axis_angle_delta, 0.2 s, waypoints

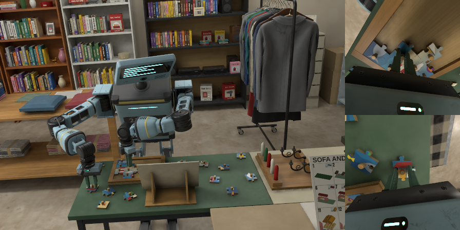R 562 -249 22, 0 0 -100, 3 -100 0, 26. L 388 -81 36, 0 -1 -100, 83 56 0, 11. Base. Camera 1976 233 962, -93 -3 -38, -1 100 -6

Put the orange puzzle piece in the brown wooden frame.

right position: 0.0 0.0 -0.1; rotation: 0.35 0.93 0.09 0.1; gripper: 0.0
left rotation: -0.04 0.00 1.00 0.4; gripper: 2.3
base: 0.0 0.0 0.0
